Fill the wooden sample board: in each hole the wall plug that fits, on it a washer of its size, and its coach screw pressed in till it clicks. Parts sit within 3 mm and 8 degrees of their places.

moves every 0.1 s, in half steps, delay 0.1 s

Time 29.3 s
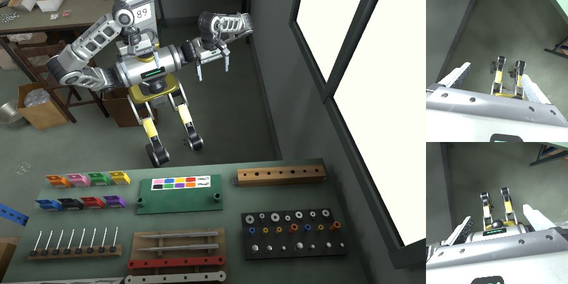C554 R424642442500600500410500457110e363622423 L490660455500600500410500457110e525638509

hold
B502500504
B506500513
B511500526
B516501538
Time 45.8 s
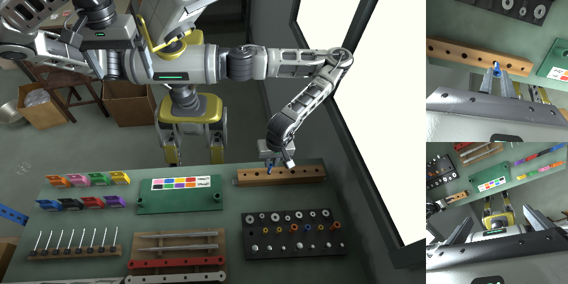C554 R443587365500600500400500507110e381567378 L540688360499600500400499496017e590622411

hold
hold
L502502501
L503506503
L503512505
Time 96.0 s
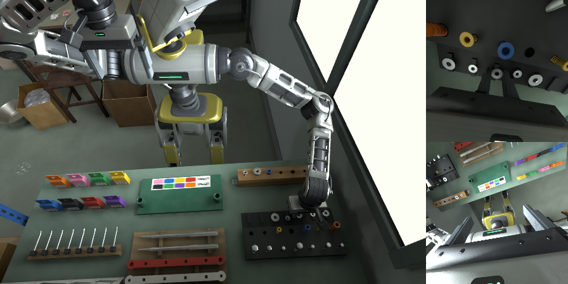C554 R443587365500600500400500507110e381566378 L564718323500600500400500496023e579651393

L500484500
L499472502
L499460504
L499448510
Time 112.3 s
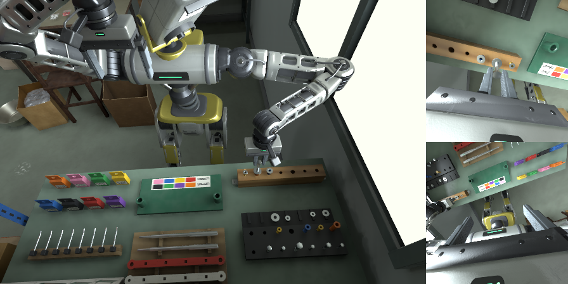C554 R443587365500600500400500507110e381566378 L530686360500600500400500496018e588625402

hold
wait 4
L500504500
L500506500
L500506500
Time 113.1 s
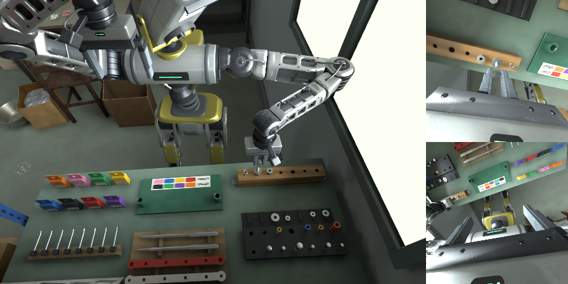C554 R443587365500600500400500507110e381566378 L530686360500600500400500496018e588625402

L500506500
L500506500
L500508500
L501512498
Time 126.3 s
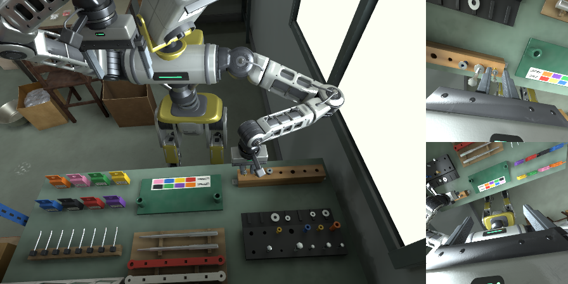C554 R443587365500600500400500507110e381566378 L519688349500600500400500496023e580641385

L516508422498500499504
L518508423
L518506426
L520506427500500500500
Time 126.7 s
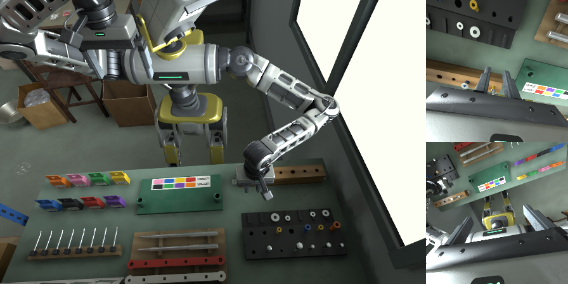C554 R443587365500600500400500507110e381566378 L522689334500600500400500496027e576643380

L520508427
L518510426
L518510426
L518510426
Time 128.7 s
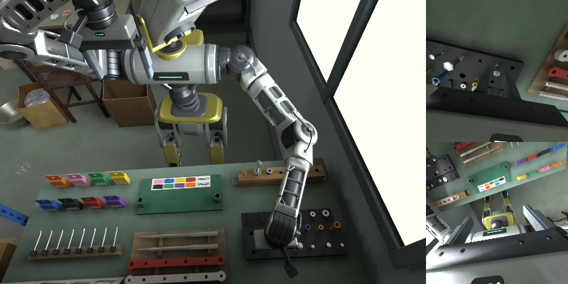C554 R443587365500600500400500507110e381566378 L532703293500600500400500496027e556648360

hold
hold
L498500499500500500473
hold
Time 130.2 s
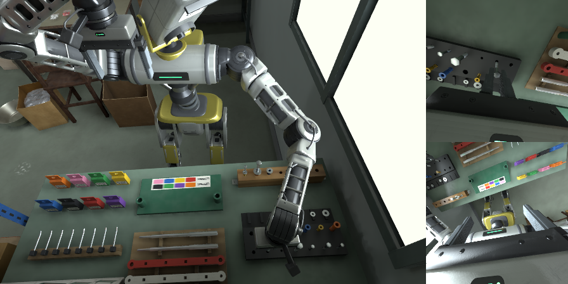C554 R443587365500600500400500507110e381566378 L532693293500600500400500496014e559643360

L501444545
L505458559
L507474569
L513488574
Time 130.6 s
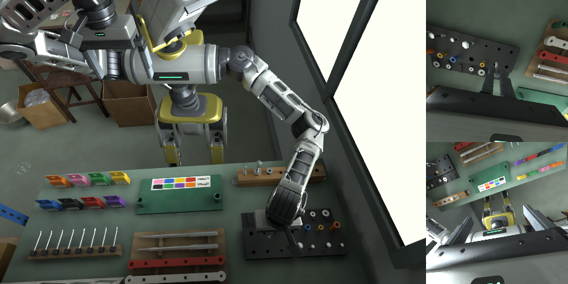C554 R443587365500600500400500507110e381566378 L532683302500600499400500496014e565641365

L516496577
L516502577
L516502577
L519502577
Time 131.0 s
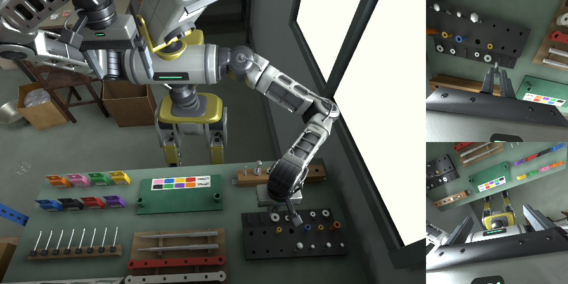C554 R443587365500600500400500507110e381566378 L535681318500600500400500496014e575640376

L519500577
L518500578
L516500577
L515502575
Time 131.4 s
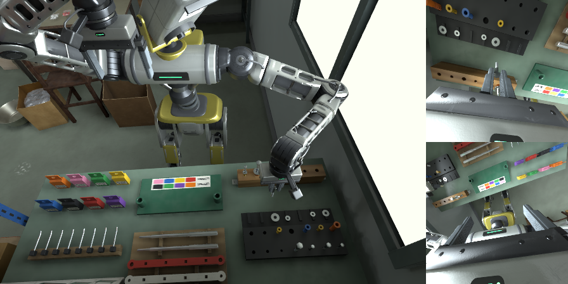C554 R443587365500600500400500507110e381566378 L539681335500600500400500496014e584634391

L512504576
L508504570
L502504562
L500504550
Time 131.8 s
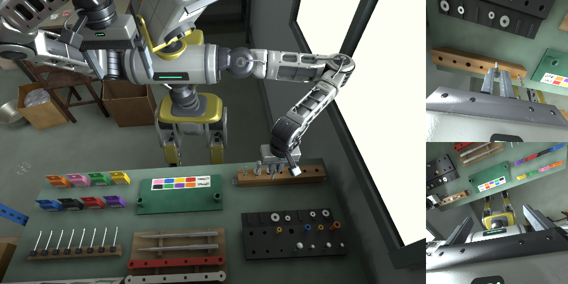C554 R443587365500600500400500507110e381566378 L541682351500600500400500496014e589621405

L500504537
L499504526
L500502516
hold
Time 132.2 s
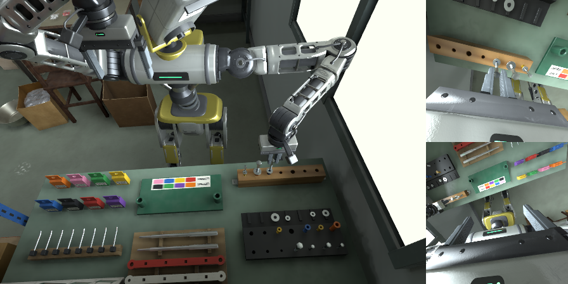C554 R443587365500600500400500507110e381566378 L541683361500600500400500496014e589613412

hold
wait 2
L501502498
L501504498
hold
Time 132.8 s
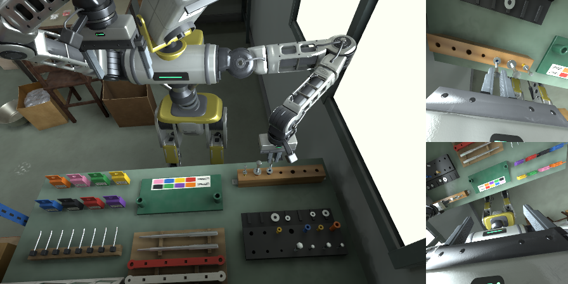C554 R443587365500600500400500507110e381566378 L541683361500600500400500496014e589613412

L500504500
L500506500
L500506500
L500506500
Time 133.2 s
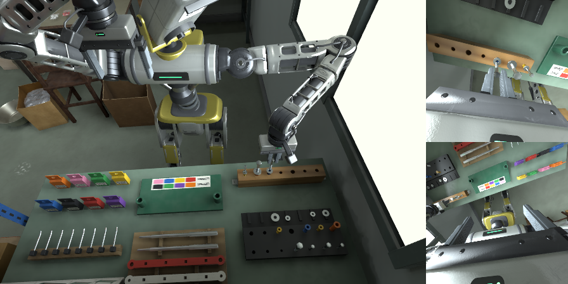C554 R443587365500600500400500507110e381566378 L541684361500600500400500496014e589613412

L500506500
L500506500
L498506499
L498506499
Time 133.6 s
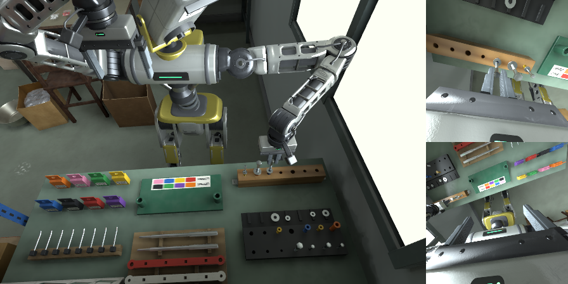C554 R443587365500600500400500507110e381566378 L541685361500600500400500496014e589614412

L500504500
hold
hold
hold
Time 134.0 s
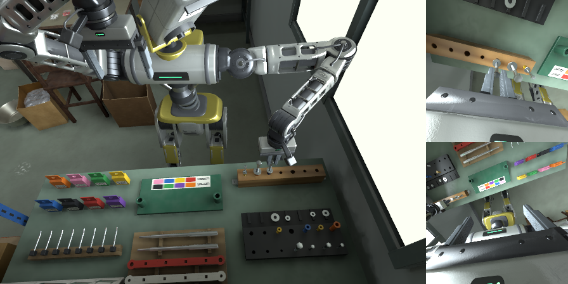C554 R443587365500600500400500507110e381566378 L541686361500600500400500496014e589614412

L500502500
L500504497
L500506497
L500508500
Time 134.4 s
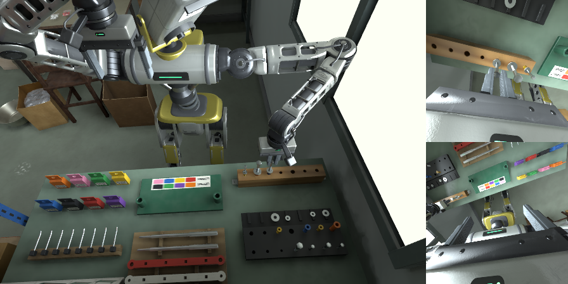C554 R443587365500600500400500507110e381566378 L541687361500600500400500496014e589615411

L500510500
L500510500
L500512500
L502514501
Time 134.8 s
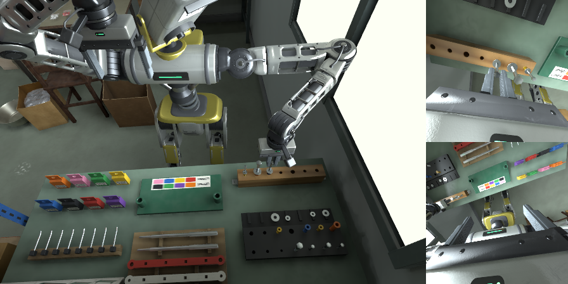C554 R443587365500600500400500507110e381566378 L541688360500600500400500496014e589615411

L502514501
L502514501
L500514500
L500516500
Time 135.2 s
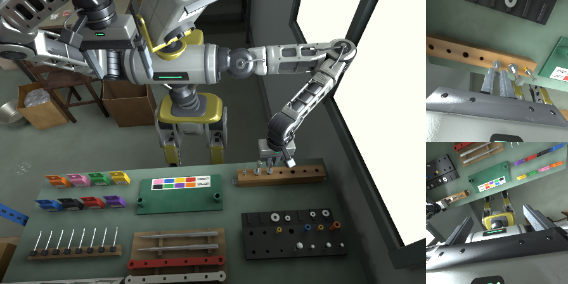C554 R443587365500600500400500507110e381566378 L541689360500600500400500496014e589615411

L501500498
L502500501
hold
hold
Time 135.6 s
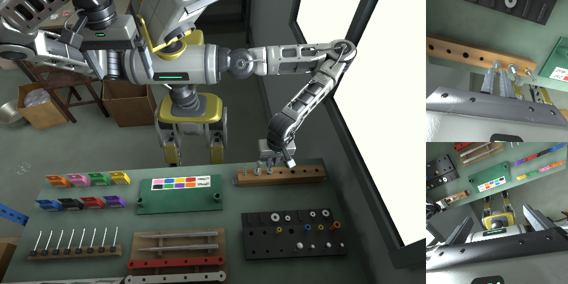C554 R443587365500600500400500507110e381567378 L541689360500600500400500496014e589616411

hold
L500500500
L500500500500500500514
L499500502500500500512
hold
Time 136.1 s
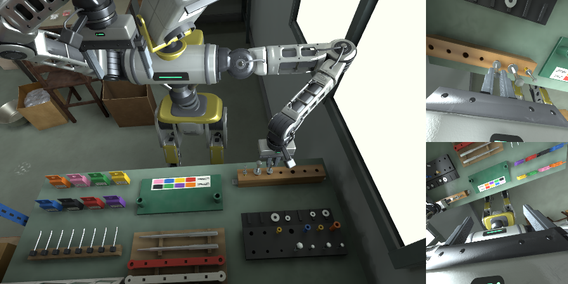C554 R443587365500600500400500507110e381566378 L541689360500600500400500496014e589615411

hold
hold
L501494498
L501486496
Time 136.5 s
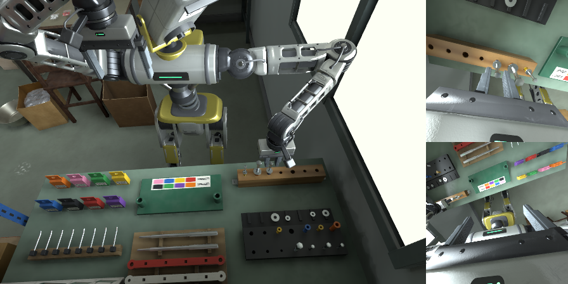C554 R443587365500600500400500507110e381566378 L541689360500600500400500496026e589615411

L501482483
L501484464
L501490446
L503498432
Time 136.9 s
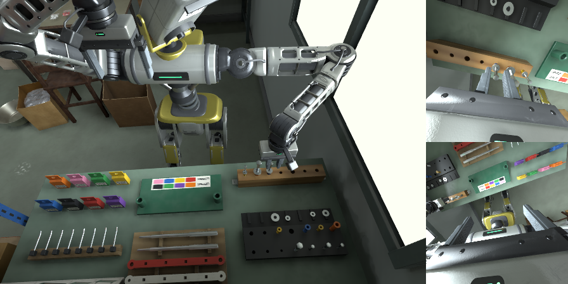C554 R443587365500600500400500507110e381566378 L541686355500600500400500496026e589618409

L501506425
L500510423500500500504
L500512426
L500514426
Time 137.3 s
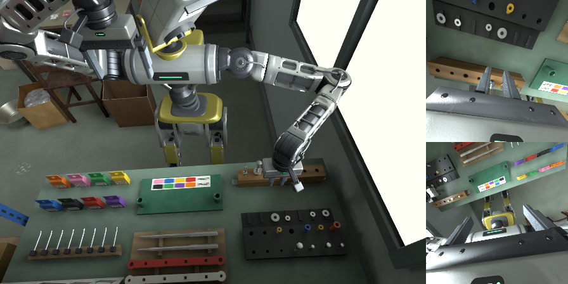C554 R443587365500600500400500507110e381566378 L542687337500600501400500496030e585634394

L500516426
L503516426
L501514428
L500514429
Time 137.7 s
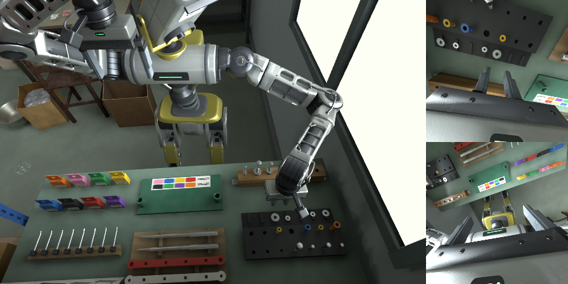C554 R443587365500600500400500507110e381566378 L542691320500600501400500496030e578642382

L499514439
L500512450
L502508467
L501506480
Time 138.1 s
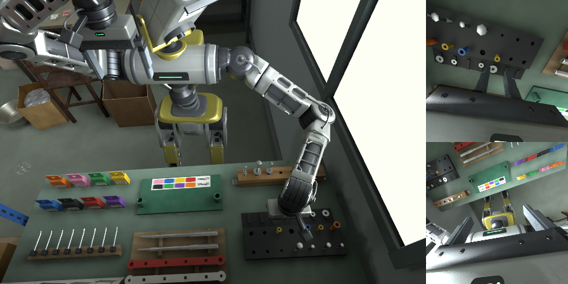C554 R443587365500600500400500507110e381566378 L542693310500600501400500496030e572645374

L501504490
hold
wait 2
L503500503 B500500499
L504500501500498500500 B500500497
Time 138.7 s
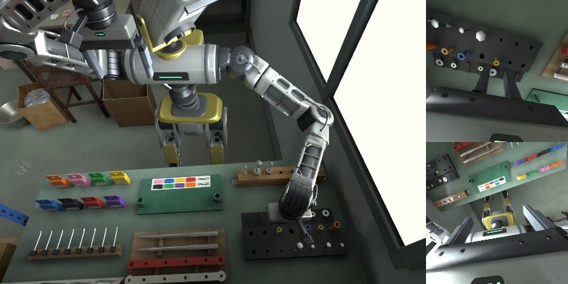C554 R443587365500600500400500507110e381566378 L542694308500600500400500496030e571646374

R496500502500502500500 L506500502 B500500494
R493500502 L506500505 B500500491
R493500502500502500500 L509500508500498500500 B500500488
R494500501500502500500 L514500509500496500500 B500500485
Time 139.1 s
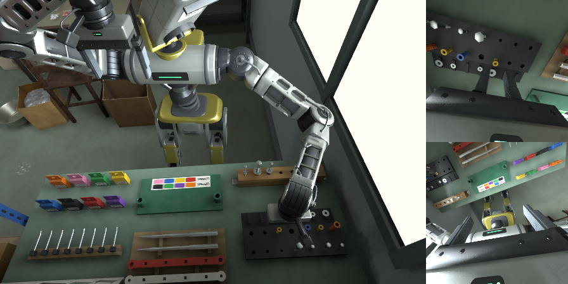C554 R441587365500600500400500509110e379567380 L541694308500600500400500497030e571645373

R494500501500502500500 L518500512500496500500 B500500483
R496500502500502500500 L523500516500494500500 B500500482
R496500502500502500500 L527500518500494500500e521484521 B500500481
R497500500500502500500 L531498518500494500500 B500500479
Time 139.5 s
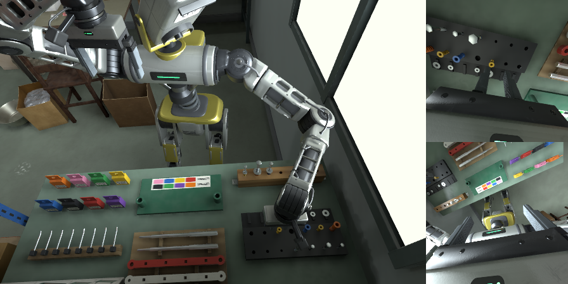C554 R436587367500600500401500517110e375567385 L539694306500600500400500498030e571643370

R497500500500502500500 L532498521500492500500 B500500478
R497500501 L534500521500492500500 B500500478
R499500502 L538502523500492500500 B500500478
L537500524500492500500 B500500478
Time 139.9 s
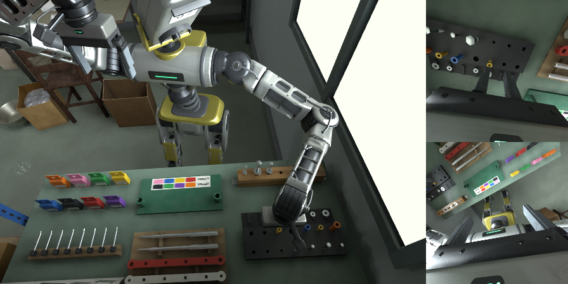C554 R432587368500600500403500524110e372567390 L538694305500600500400500499030e572641369

L537500523500492500500 B500500478
L537500524500492500500 B500500479
L535500523500492500500 B500500480
R503500499 L534500521500492500500 B500500482
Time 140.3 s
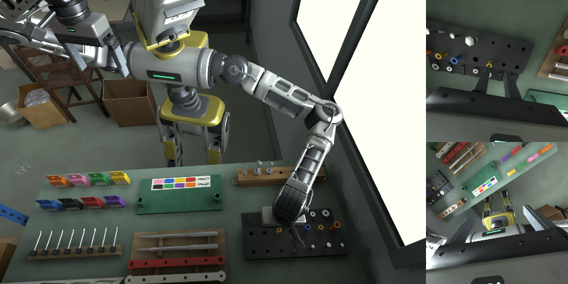C554 R427587371500600500405500531110e369567398 L538694305500600500400500500030e574635368

L534500521500492500500 B500500484
R504500497500498500500 L531500518502492501500 B500500486
R504500497 L528500516500494500500 B500500489
R504500497500498500500 L524500514500494500500 B500500491
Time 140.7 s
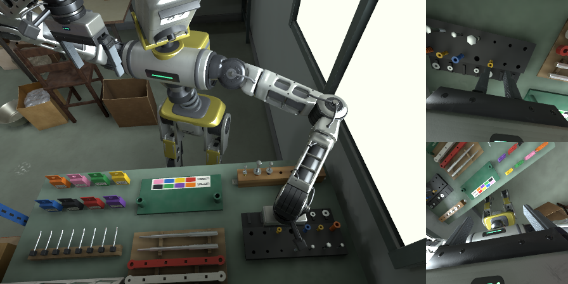C554 R425587372500600500406500534110e368567401 L538694306500600500400500499030e574631368

R505500498500498500500 L520500514 B500500494
R506500496500498500500 L515500511500496500500
R506500496500498500500 L514500509
R503500497500498500500 L510500507500498500500
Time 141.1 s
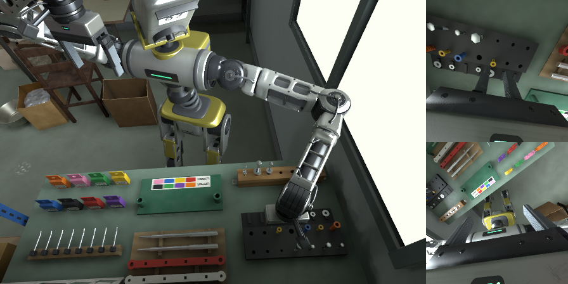C554 R425587372500600500406500535110e368567402 L540694307500600500400500497030e575626369

R503500499500498500500 L505500503
L502500501
hold
hold
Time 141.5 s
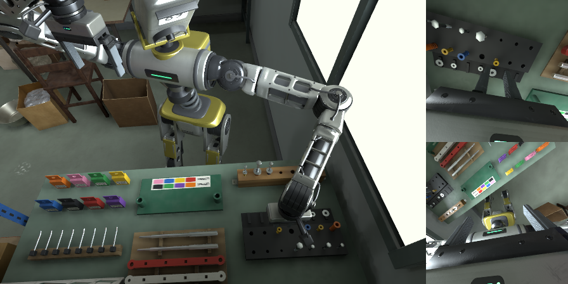C554 R426587372500600500406500533110e369567401 L542694308500600500400500496030e576625370

hold
L500506500
L500512500
L502522501
L502532501
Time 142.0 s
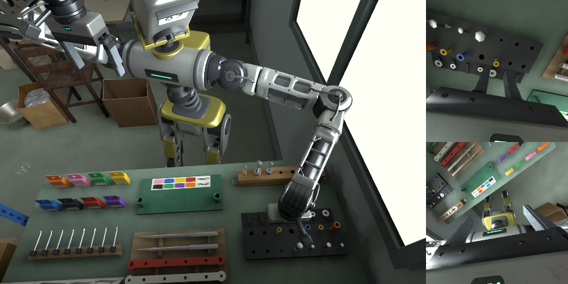C554 R426587372500600500406500533110e369567401 L542695308500600500400500496030e576625370

L502540501
L503544499
L503540499
L502532501
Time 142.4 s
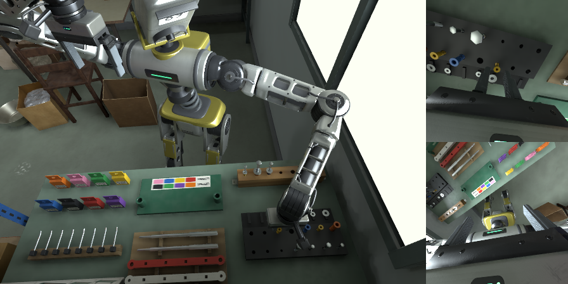C554 R426587372500600500406500533110e369567401 L543704308500600500400500496030e575628369

L500520500
L500512500
hold
hold
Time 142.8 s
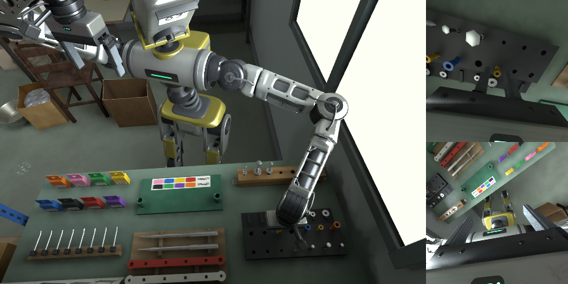C554 R426587372500600500406500533110e369567401 L543708308500600500400500496030e575630369

L500500500500500500470
hold
hold
hold
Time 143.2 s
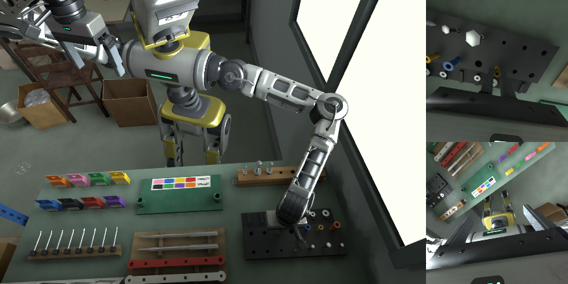C554 R426587372500600500406500533110e369567401 L543708308500600500400500496015e575630369

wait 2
L499492502
L499484502
L500472500
L500462500
L500450504
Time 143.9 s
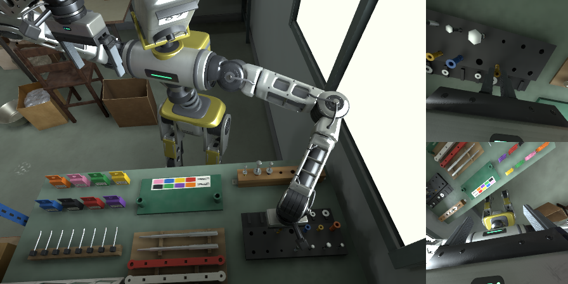C554 R426587372500600500406500533110e369567401 L543704308500600500400500496015e576627370

L499444513
L499450535
L499462559
L504478572
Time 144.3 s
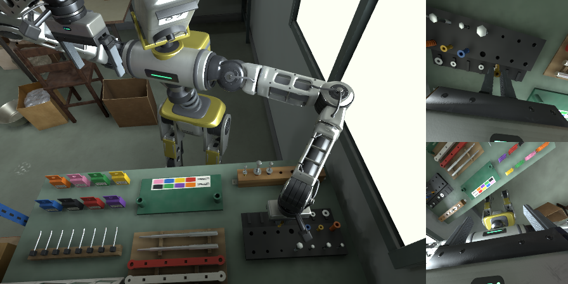C554 R426587372500600500406500533110e369567401 L543694312500600500400500496015e577621373

L509490575
L518496575
L525500574
L528502573
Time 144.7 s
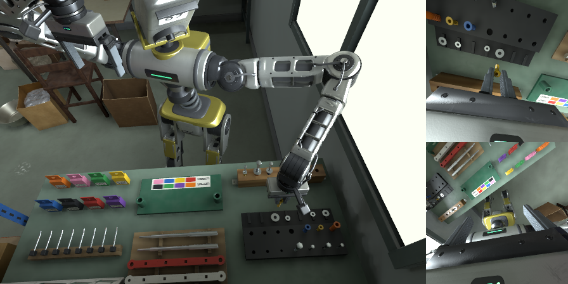C554 R426587372500600500406500533110e369567401 L545691330500600499400500496015e579600386

L528502573e492448551
L525502574
L521504574
L514504568
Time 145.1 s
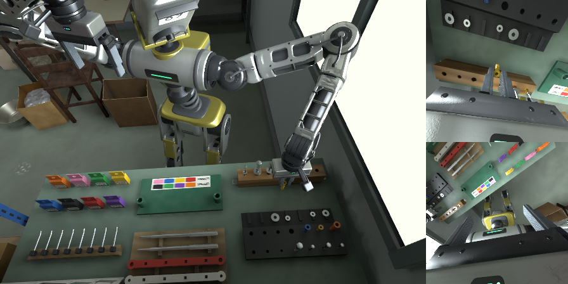C554 R426587372500600500406500533110e369567401 L550691345500600500400500496015e577592395

L508504559
L502504547
L500504538
L501504527
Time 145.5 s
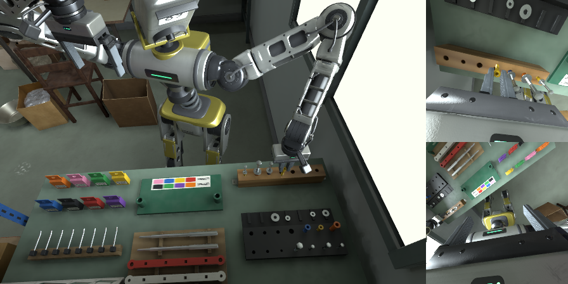C554 R426587372500600500406500533110e369567401 L552692358500600499400500496015e574584402

L500502515
L498500508
hold
hold
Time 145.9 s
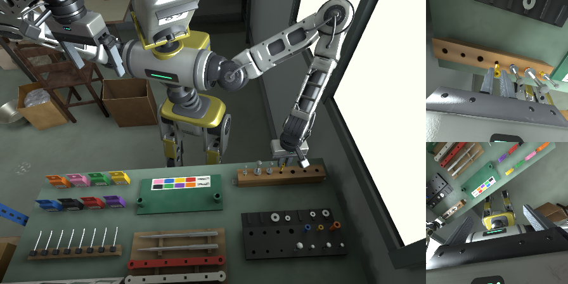C554 R426587372500600500406500533110e369567401 L552692362500600500400500496015e573582404

hold
L501502498
L502506496
L502510496
L501512498
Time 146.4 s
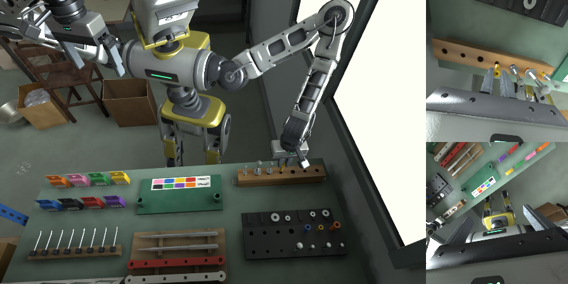C554 R426587372500600500406500533110e369567401 L552693361500600500400500496015e573583403

L500510500
L498510499
L498510499
L500510500
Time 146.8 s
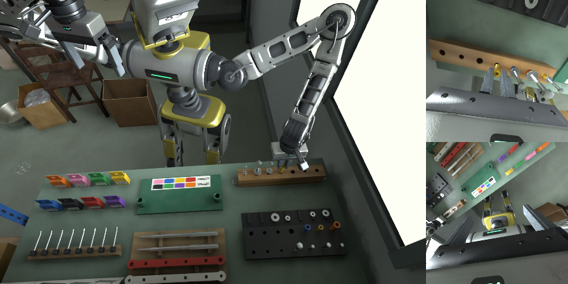C554 R426587372500600500406500533110e369567401 L553696361500600500400500496015e574585401

L499512502
L499512502
L498510499
L498510499
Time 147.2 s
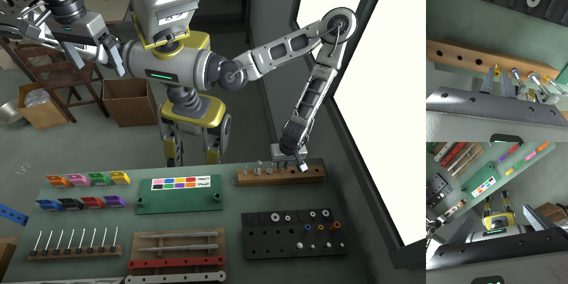C554 R426587372500600500406500533110e369567401 L552698361500600500400500496015e575586399

L498510499
L500510500
L500512500
L500512500
